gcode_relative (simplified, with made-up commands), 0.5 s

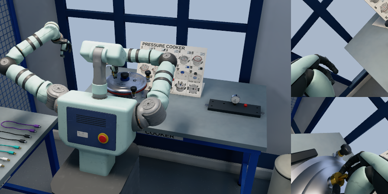R 502 104 1032, -1 0 -100, 94 33 0, 11, tips 12 23 90, 15 56 91, 5 37 57. L 474 380 1141, -1 0 -100, -100 0 1, 37, tips 13 -5 95, 13 -73 96, 6 -36 62. Base. Camera -1067 -563 1924, 82 25 -52, 29 -96 -1

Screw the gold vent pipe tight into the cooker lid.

T1 G91 G1 X-1.5 Y-0.1 Z0.8 A-0.2 B-0.3 C-43.0 S12.3
T1 M100 (thumb) -3.3 -7.8 2.0
T1 M100 (index) -0.8 7.1 2.4
T1 M100 (middle) 0.0 0.1 0.3
T2 G91 G1 X-0.4 Y0.5 Z0.0 A0.0 B0.0 C0.0 S37.3
